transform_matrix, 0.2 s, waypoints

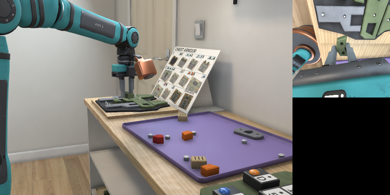R 464 461 95, 1 0 -100, 89 45 0, 27. Base. Camera 372 -739 333, 14 97 -21, 99 -14 0
matrix: -0.446 0.895 0.006 0.464 0.895 0.446 -0.004 0.461 -0.006 0.004 -1.000 0.095; gripper: 0.027
base: 0.000 0.000 0.000

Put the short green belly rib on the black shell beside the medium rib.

matrix: -0.284 0.959 -0.004 0.420 0.959 0.284 -0.004 0.530 -0.003 -0.005 -1.000 0.093; gripper: 0.017
